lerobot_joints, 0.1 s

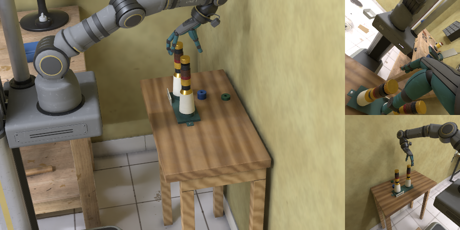R joints 6 56 37 52 -10 111 -144, 477 112 261, 0 0 -100, -98 18 0, 81, tips 13 -11 103, 20 86 105, 5 89 106. Torso joints 591. Base. Camera 172 -1542 1129, 13 82 -55, 98 -18 -5
{"j1.pos": 5.6, "j2.pos": 55.9, "j3.pos": 37.1, "j4.pos": 52.3, "j5.pos": -9.8, "j6.pos": 110.7, "j7.pos": -144.4, "grip.pos": 100, "thumb_x.pos": 12.8, "thumb_y.pos": -10.7, "thumb_z.pos": 103.2, "index_x.pos": 19.8, "index_y.pos": 85.5, "index_z.pos": 105.5, "middle_x.pos": 5.4, "middle_y.pos": 89.4, "middle_z.pos": 105.6, "t1.pos": 590.6, "forward.pos": 0.0, "left.pos": 0.0, "turn_left.pos": 0.0}

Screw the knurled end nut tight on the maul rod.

{"j1.pos": 5.7, "j2.pos": 56.3, "j3.pos": 37.0, "j4.pos": 53.0, "j5.pos": -10.0, "j6.pos": 109.8, "j7.pos": -144.6, "grip.pos": 93, "thumb_x.pos": 12.8, "thumb_y.pos": -2.7, "thumb_z.pos": 104.7, "index_x.pos": 19.8, "index_y.pos": 79.0, "index_z.pos": 105.5, "middle_x.pos": 5.4, "middle_y.pos": 81.4, "middle_z.pos": 105.6, "t1.pos": 590.6, "forward.pos": 0.1, "left.pos": 0.0, "turn_left.pos": 0.0}
